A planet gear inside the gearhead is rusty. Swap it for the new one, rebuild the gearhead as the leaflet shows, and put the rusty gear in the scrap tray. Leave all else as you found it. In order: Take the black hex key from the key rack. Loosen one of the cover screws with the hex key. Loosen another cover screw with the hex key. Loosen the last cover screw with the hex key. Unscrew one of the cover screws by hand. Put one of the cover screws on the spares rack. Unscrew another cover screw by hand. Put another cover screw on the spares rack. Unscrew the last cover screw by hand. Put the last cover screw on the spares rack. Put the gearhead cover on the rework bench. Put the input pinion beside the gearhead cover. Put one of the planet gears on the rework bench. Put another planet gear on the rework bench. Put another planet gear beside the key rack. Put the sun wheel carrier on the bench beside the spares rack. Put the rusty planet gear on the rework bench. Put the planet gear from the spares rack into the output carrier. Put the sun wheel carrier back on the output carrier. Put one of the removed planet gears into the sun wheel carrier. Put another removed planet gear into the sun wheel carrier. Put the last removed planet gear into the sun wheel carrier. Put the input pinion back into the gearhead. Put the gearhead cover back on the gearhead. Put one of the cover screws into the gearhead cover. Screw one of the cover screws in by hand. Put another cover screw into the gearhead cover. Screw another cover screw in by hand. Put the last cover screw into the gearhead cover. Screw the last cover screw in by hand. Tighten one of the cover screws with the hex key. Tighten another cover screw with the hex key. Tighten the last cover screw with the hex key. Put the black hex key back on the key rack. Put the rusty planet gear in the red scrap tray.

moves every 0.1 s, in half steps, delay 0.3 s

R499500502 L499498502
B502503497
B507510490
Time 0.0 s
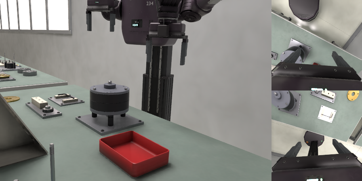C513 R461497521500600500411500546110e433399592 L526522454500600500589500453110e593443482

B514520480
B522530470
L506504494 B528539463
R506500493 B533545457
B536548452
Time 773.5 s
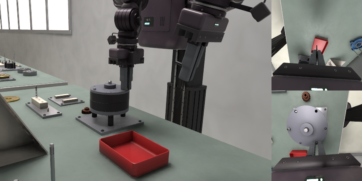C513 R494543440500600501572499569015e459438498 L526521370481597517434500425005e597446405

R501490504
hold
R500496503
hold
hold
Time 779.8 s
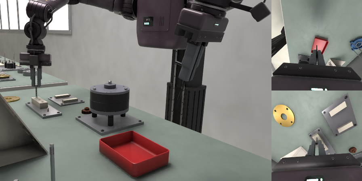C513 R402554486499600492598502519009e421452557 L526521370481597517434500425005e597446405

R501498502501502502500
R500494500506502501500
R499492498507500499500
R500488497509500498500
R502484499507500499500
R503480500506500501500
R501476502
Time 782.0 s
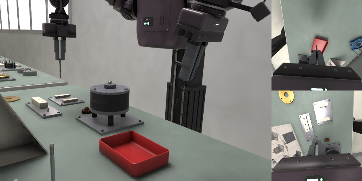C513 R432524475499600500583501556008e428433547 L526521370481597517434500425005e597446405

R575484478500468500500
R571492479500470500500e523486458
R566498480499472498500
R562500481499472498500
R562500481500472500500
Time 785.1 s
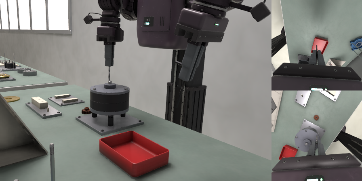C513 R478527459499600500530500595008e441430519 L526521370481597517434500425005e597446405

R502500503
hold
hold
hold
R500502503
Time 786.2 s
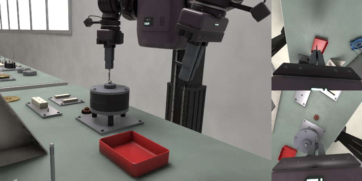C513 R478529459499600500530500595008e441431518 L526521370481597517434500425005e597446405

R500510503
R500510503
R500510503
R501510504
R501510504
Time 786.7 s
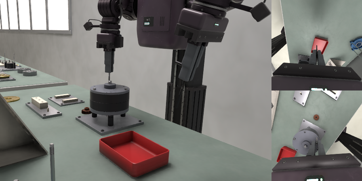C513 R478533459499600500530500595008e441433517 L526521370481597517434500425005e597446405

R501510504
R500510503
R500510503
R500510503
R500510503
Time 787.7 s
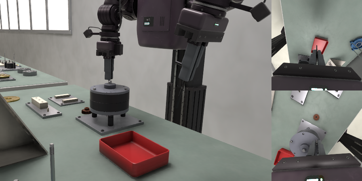C513 R478539459499600500530500595008e440436515 L526521370481597517434500425005e597446405

R500508503
R500504503
R500502503
R500498503
hold
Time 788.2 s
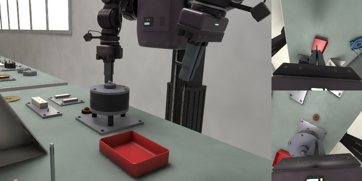C513 R478542460499600500530500595009e440438514 L526521370481597517434500425005e597446405

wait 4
R501500502500504500504
R501500502498518501500
R501502502498538501500
R501502502499562498500
R501500502499582498500
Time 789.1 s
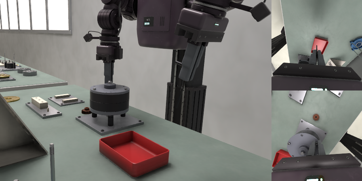C513 R478542460499600500532500595008e440438514 L526521370481597517434500425005e597446405

R501500502499592498500
R501500502497592500500
R501500502497592500500
R501500502499592498500
R501500502500592500500
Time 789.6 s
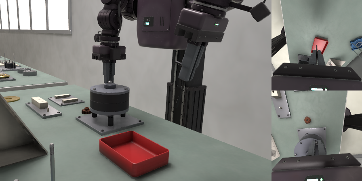C513 R478542460499600500575500566009e437443515 L526521370481597517434500425005e597446405

R498500501500592500500
R498500501497590500500
R498500501497592500500
R498500501500592500500
R498500501500592500500
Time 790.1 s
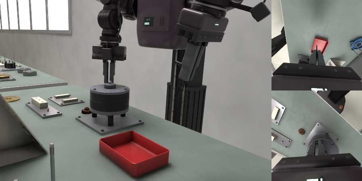C513 R477542460499600500597501476009e435450515 L526521370481597517434500425005e597446405

R498500501498592501500
R498500501498590501500
R498500501497590500500
R500500503497592500500
R500500503500592500500
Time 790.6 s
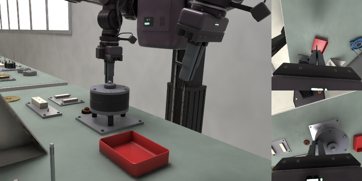C513 R478542460499600500544500410009e433456515 L526521370480597517434500425005e597446405

R500500503500592500500
R500500503500592500500
R500500503499592498500
R500500503497592500500
R500502503498590501500
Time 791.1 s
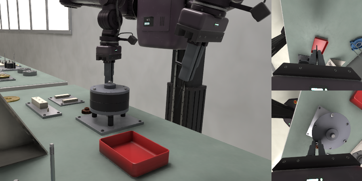C513 R478542460499600500459500409009e433462515 L526521370481597517434500425005e597446405

R500500503500590500500
R500500503500592500500
R500500503499592498500
R500500503499590498500
R500500503500560500500
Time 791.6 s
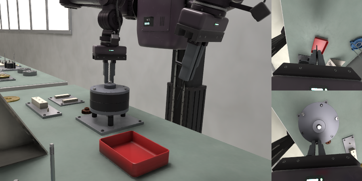C513 R478542460499600500404499472009e432462516 L526521370480597517434500425005e597446405

R500500503500522500500
hold
hold
R500500503498500501514e503492498
R500500503498500501507
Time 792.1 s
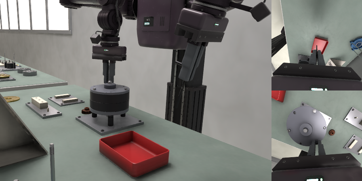C513 R478542460499600500406500533009e432462516 L526521370481597517434500425005e597446405

R500500503500500500500
hold
hold
hold
R502500503500494500500
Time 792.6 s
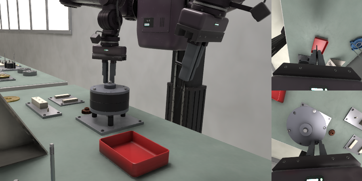C513 R478542460499600499406500533016e432461516 L526521370480597517434500425005e597447405

R500500503500480500500e505478496
R500498503500456500500e509450495
R500498503500424500500
R501498504500400500500e507470497
R501498504500392500500
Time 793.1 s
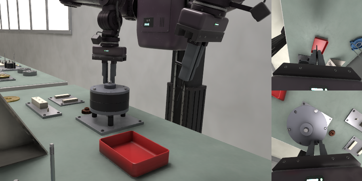C513 R478543460499600500404499527016e433459515 L526521370481597517434500425005e597447405

R500498503500390500500
R501498502500390500500e510474497
R501498504500390500500
R500498503498390501500
R500498503500392500500e513472494
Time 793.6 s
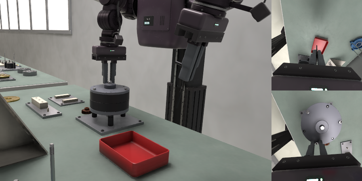C513 R478543460500600500419500441016e435450515 L526521370481597517434500425005e597446405

R500498503501390502500
R501498502500390500500
R502500503500390500500
R500500503500390500500e519470495
R500500503500390500500
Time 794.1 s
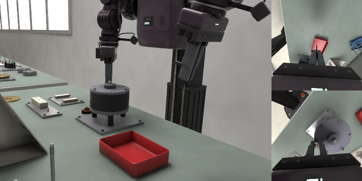C513 R477542460499600500511500401016e438442514 L526521370481597517434500425005e597446405

R500498503500392500500
R501498504500392500500
R500498503500390500500e525470496
R501498504500390500500
R501498504500390500500
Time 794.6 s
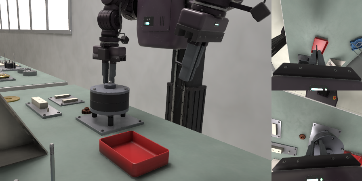C513 R477543460500600500591500459016e442434514 L526521370481597517434500425005e597446405

R500498503500390500500
R500500503500392500500e532472492
R501498502500392500500
R501498502500408500500
R500498503500450500500
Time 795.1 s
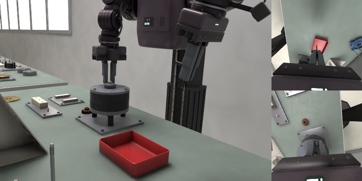C513 R478543460499600500586500550016e449426513 L526521370481597517434500425005e597446405

R499500506500486500500
hold
R500498503500500500495
hold
R501498502500500500495
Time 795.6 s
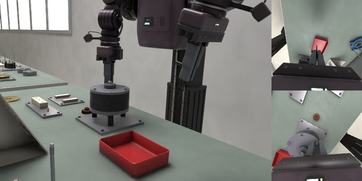C513 R478543460499600500530500596016e454421512 L526521370480597517434500425005e597446405

hold
hold
R500500503500502500497
hold
hold
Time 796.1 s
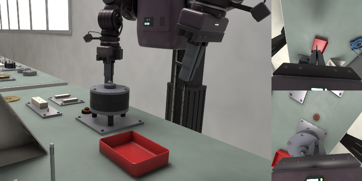C513 R478543460499600500529500596011e455421512 L526521370481597517434500425005e597446405

hold
hold
R500498503497516500500
R500498503497560500497
R500498503500596500500
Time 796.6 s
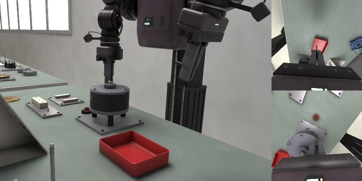C513 R478543460499600500530500595009e454422512 L526521370481597517434500425005e597446405

R500498503500608500500e476526499
R500498503497610500500
R500498503497610500500
R500498503500610500500
R500498503500610500500
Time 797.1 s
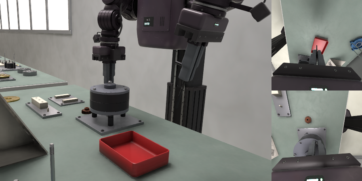C513 R478543460500600500580500561009e449426513 L526521370481597517434500425005e597446405

R498498501498610501500e483526501
R498498501497610500500
R498498501497610500500
R498498501500608500500
R498498501500610500500e489526496
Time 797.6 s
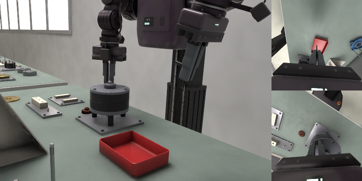C513 R477543460499600500592501461009e442434514 L526521370481597517434500425005e597446405

R498498501497610500500
R498498501497610500500
R498498501500610500500e492526499
R500498503500610500500e502502496
R500498503498610501500e502500496
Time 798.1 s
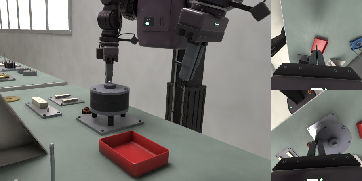C513 R478543460500600500513500401009e438442515 L526521370480597517434500425005e597446405

R500498503498608501500e503500498
R500498503499610498500e503500498
R500498503499610498500e500504497
R500498503500610500500e502498496
R500498503500598500500
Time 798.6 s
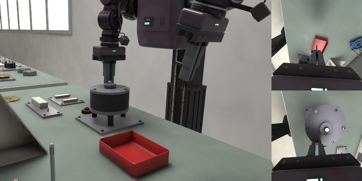C513 R478543460499600500427499432009e436445515 L526521370481597517434500425005e597446405

R500496503498570501500
R500496503498540501500e499504498
R500496503500516500500
hold
hold
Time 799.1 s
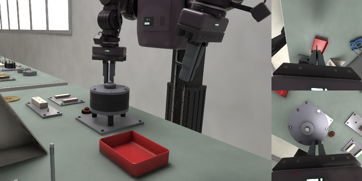C513 R478543460499600500402499522009e436447515 L526521370481597517434500425005e597446405

hold
hold
R500496503498500501507
hold
hold
hold
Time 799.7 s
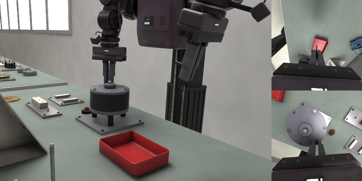C513 R478543460499600500406499533009e436447515 L526521370481597517434500425005e597446405

hold
hold
R502500503500494500500
R501500502500480500500
R500500503500458500500
R501500504502424499500e509482498
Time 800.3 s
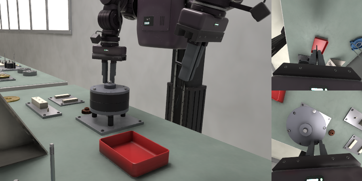C513 R478542460499600499406499533016e436446515 L526521370481597517434500425005e597446405

R501500504502400499500
R500498503500392500500e515472496
R500498503500390500500
R501498504500390500500
R501500504500390500500e519470495
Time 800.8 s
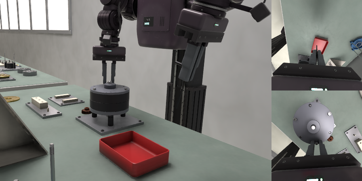C513 R478543460499600500401499490016e437443515 L526521370481597517434500425005e597446405

R500500503498390501500
R500498503498390501500
R500498503501390502500e525472493
R500498503501390502500
R502498503500390500500e528472493
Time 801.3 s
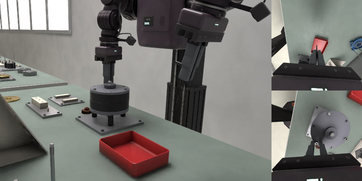C513 R477543460500600499469499405016e442435514 L526521370481597517434500425005e597446405

R501498504500390500500
R500498503500390500500
R501498502500392500500e532474492
R500500503500392500500
R500498503500390500500
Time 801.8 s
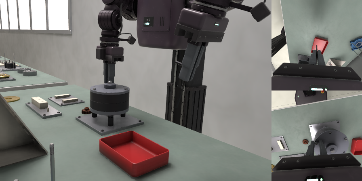C513 R477543460499600500567500426016e449427513 L526521370481597517434500425005e597446405

R500498503500390500500e537476491
R501498504500390500500e529484492
R501498504500390500500e511496494
R500500503500390500500e499504496
R498500501500390500500e499506496
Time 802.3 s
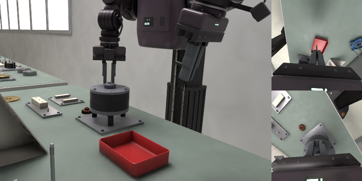C513 R477543460500600500598500521016e458419512 L526521370481597517434500425005e597446405

R500498503500408500500e500504497
R501498504500450500500
hold
hold
R500498503498502501495
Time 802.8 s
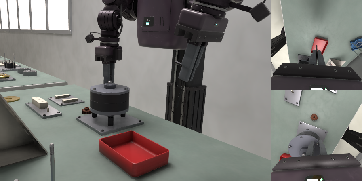C513 R477543459500600500542500591016e459418512 L526521370481597517434500425005e597446405

hold
R501498502500500500495
hold
R500500503500500500497
hold
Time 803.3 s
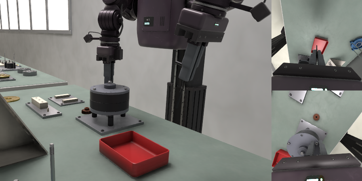C513 R478543460499600499530501595016e459418512 L526521370481597517434500425005e597446405

hold
hold
R501498502500500500497
hold
R501498502500518500500
R501498502497560500500
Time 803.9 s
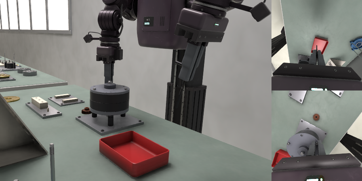C513 R478543460499600500530500595009e459418512 L526521370481597517434500425005e597446405

R501498502497594500500
R501498502499608498500
R501498502499612498500
R501498502500610500500
R501498502500610500500e476528502
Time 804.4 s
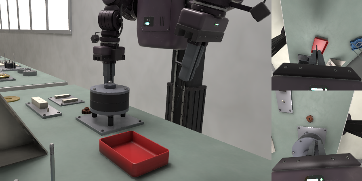C513 R478543460499600500565501576009e455421512 L526521370481597517434500425005e597446405

R501498502497610500500
R501498502497610500500
R500498503499610498500e477528500
R501498502499610498500
R501498502498610501500
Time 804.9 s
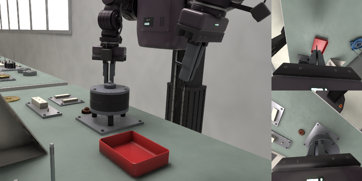C513 R477543460499600500596501471009e446429513 L526521370480597517434500425005e597447405

R501498502498610501500
R501498502499610498500e486528501
R501498502499610498500
R500498503499610498500
R500498503499608498500
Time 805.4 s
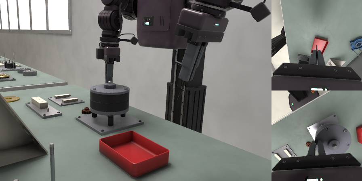C513 R478543460499600500523500403009e440438514 L526521370481597517434500425005e597446405

R500498503500608500500e492524499
R500498503500610500500e499508496
R500498503498610501500e502502496
R498498501498610501500e503496498
R500498503499610498500e503498498
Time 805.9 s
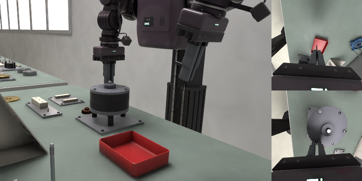C513 R478543460500600500427500431009e436445515 L526521370481597517434500425005e597446405

R500498503499598498500
R500498503499570498500
R500498503500542500500
hold
R500498503498504501500
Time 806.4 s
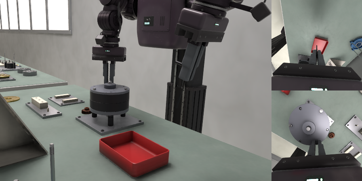C513 R478543460500600500402500521009e436446515 L526521370480597517434500425005e597446405

hold
hold
R500498503500498500507
hold
R500498503500500500500
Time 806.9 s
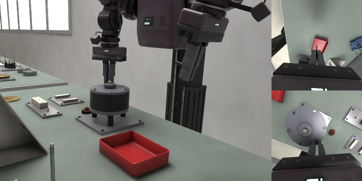C513 R478543460499600499406499534009e435448515 L526521370481597517434500425005e597446405

hold
hold
hold
R501498502500494500500
R501498502500480500500e507490497
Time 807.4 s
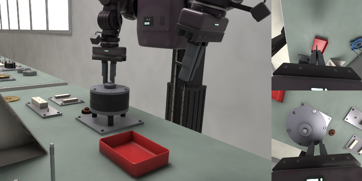C513 R478543460499600500406499533016e435448515 L526521370481597517434500425005e597446405

R501500504500456500500
R501498504500424500500
R500498503500400500500e512474496
R500500503500392500500
R501498504500390500500
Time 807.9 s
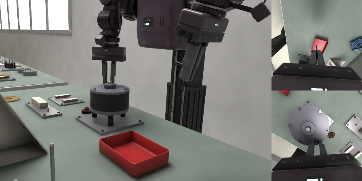C513 R478543460499600500401499516016e436446515 L526521370481597517434500425005e597447405

R501498504501390502500e518470493
R500498503501390502500
R500498503500390500500e521470494
R502500503500390500500
R500498503500390500500
